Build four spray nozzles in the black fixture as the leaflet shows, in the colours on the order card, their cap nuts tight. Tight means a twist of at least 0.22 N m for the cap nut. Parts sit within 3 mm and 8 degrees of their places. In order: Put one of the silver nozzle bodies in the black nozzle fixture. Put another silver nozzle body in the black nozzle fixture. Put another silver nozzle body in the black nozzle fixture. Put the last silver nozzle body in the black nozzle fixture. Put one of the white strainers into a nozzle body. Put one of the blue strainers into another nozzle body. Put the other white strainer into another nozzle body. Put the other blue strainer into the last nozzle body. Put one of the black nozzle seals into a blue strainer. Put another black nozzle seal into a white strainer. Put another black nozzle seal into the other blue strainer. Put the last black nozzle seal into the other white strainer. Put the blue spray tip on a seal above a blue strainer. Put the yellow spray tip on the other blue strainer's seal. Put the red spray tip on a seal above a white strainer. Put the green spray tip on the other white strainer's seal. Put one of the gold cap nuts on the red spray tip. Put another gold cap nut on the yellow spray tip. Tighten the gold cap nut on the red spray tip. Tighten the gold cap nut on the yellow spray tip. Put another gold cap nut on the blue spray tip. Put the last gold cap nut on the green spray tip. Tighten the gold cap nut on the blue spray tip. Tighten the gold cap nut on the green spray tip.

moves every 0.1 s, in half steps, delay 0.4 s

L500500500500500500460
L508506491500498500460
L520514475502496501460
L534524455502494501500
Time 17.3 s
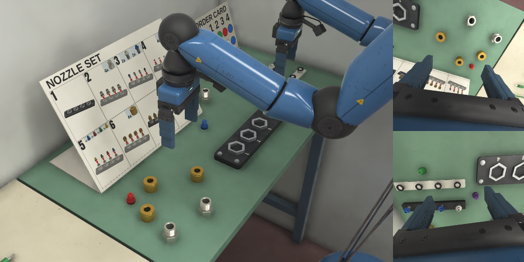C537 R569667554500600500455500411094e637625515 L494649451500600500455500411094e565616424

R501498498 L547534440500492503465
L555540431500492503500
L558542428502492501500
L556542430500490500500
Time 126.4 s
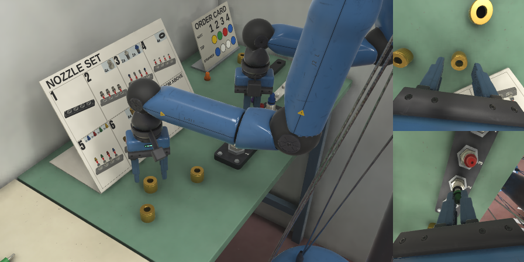C537 R539675502500600499600500492013e618627509 L475687456500600500402500482054e549626425

R502510501 L500524500
L500520500
L500512500
L500504500
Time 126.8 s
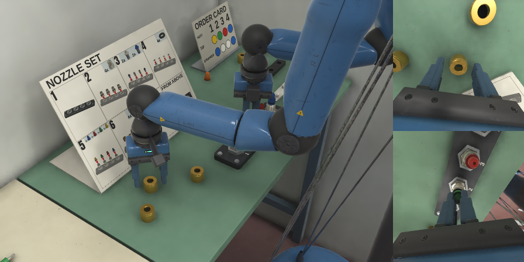C537 R539679502500600500600500492013e618627509 L475693456500600500402500482054e548626425

hold
hold
R500500500
hold
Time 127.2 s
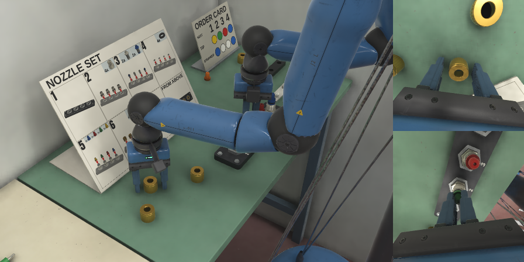C537 R539679502500600500600500492013e618627509 L475696456500600500402500482054e548626425

hold
hold
R500500500500500500533 L500500500500500500470
hold
hold
L500498500
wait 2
R500498500 L500498500
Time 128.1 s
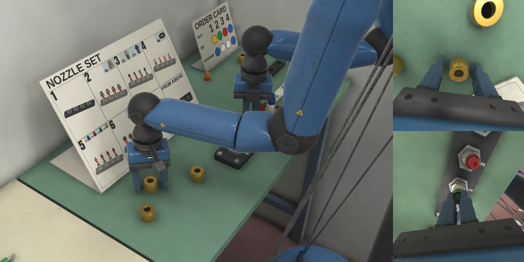C537 R539679502500600500600500492025e618627509 L475696456500600500402500482051e548626425

R502480501 L502478501
R503456503 L506454505
R510442522 L522436517500502500500
R519440548500496500500 L540426533501504498500
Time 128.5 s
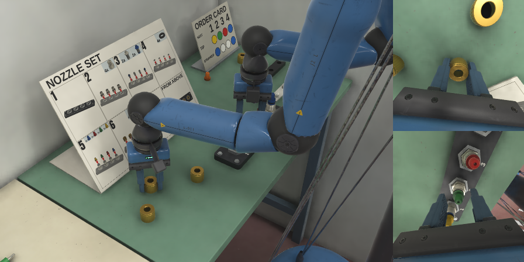C537 R539679502500600500600500492046e618627509 L475696456500600500402500482033e548626425

R530466572500494500500 L561440549500506497500
R538500590500492500500 L576460562498508499500
R540518599500492500500 L582476567500508500500
R541520602501492498500 L584480568501508498500
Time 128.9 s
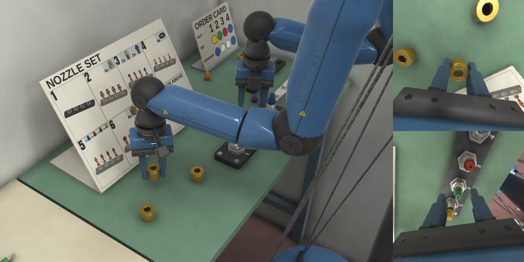C537 R541667507500600500600500493046e619627509 L480683459500600500401500484033e551627424

R540520599501492498500 L585482567501508498500
R539520595501492498500 L585484567501508498500
R532516579501494498500 L584484568501510498500
R525512559503494500500 L585482570501510498500
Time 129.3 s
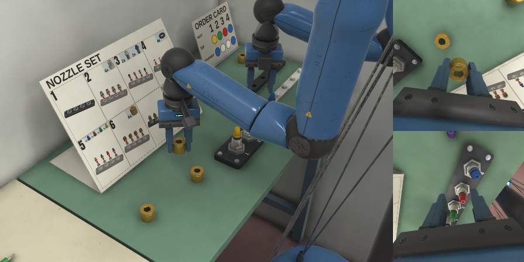C537 R549669528500600500600500499046e625627508 L497676474500600499401499490033e557627422

R515508534 L585482570500508497500
R505504512 L585484570500508497500
L585484570501508498500
R500500500500500500500 L584482568501508498500
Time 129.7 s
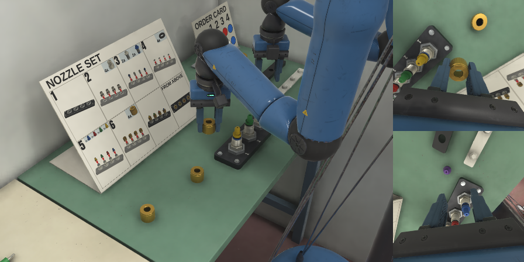C537 R556672545500600500600500504046e624627506 L515672489499600500400499497033e557627422

L584482568501510498500
L584486568501508498500
L564504551501506498500
L537524530
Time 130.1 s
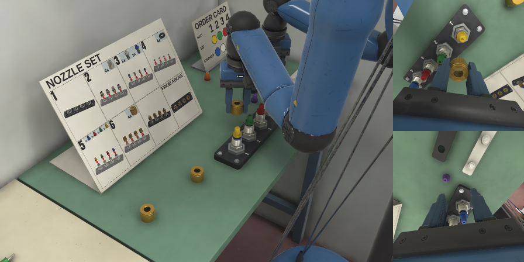C537 R557673547500600500600500505046e624627506 L534668504500600500400500503033e556626429

L518522513
L505508504
L500500500500502500500
hold
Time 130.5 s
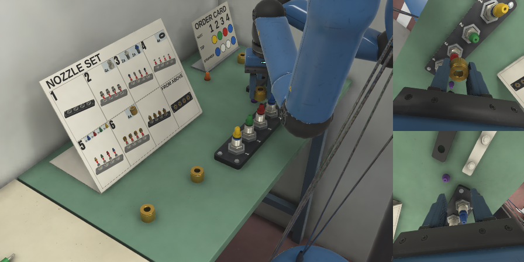C537 R557673547500600500600500505046e624627506 L547669515500600500400500508033e556625437

L500500500
L500508500
L500518500
L501522498
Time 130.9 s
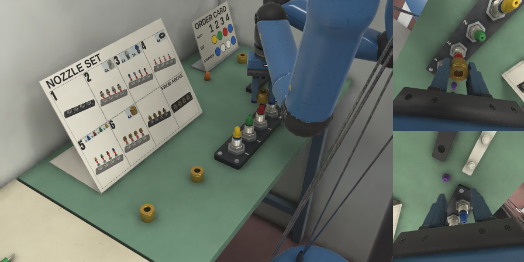C537 R557673547500600500600500505046e624627506 L548670515500600500400500508033e556625437

L501522498
L500526500
L500530500
L500532500
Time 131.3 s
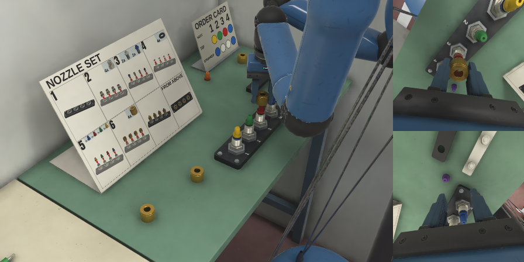C537 R557673547500600500600500505046e624627506 L548674515500600500400500508033e556625436

L500530500
L501518498
hold
hold
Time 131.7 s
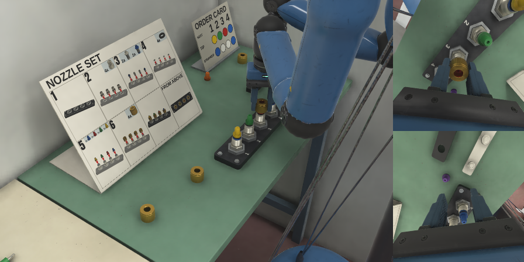C537 R557673547500600500600500505046e624627506 L548680515500600500400500508033e556626436

L498502499500500500521
hold
hold
hold
hold
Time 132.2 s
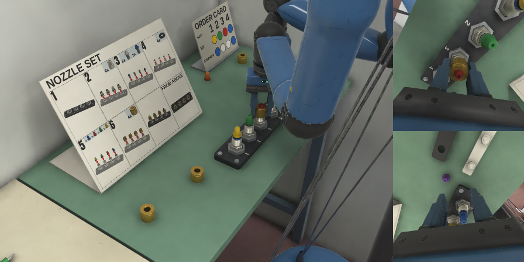C537 R557673547500600500600500505046e624627506 L548683515500600500400500508033e557626436

L500500500
L500498500
L500478500
L500452500
L498428499
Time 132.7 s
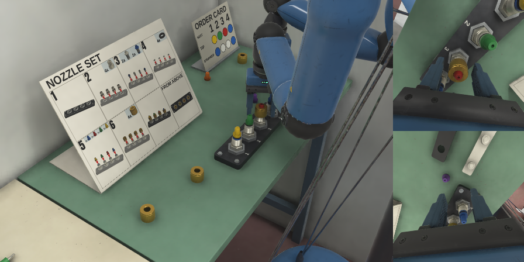C537 R557673547500600500600500505046e624627506 L548683515500600500400500508054e557626436

L494414492498496499500
L474428472498488499500
L451454446500480500500
L437486429500476500500
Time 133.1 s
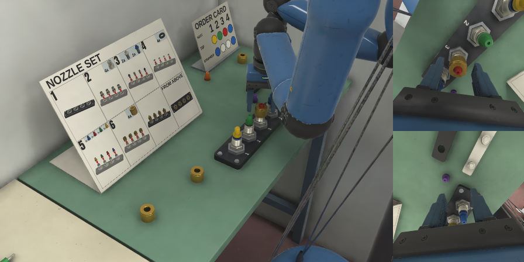C537 R557673547500600500600500505046e624627506 L548676515500600500400500508054e556626436

L431512421500472500500
L430526419497470500500
L430528419497472500500
L430528419499472502500
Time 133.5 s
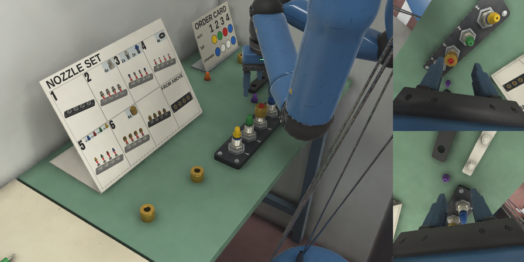C537 R557673547500600500600500505046e624627506 L541662507500600501400500497054e556626430

L431528421499470502500
L430528422499470502500
L428528421499470502500
L428530418499472502500
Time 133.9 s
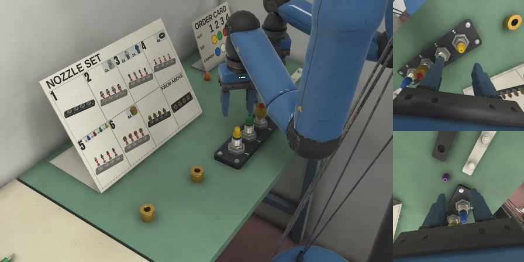C537 R557673547500600500600500505046e624627506 L525668489501600500403501476054e559627418

L428530418499472502500
L430528419499470502500
L428528421499470502500
L428528421499472502500
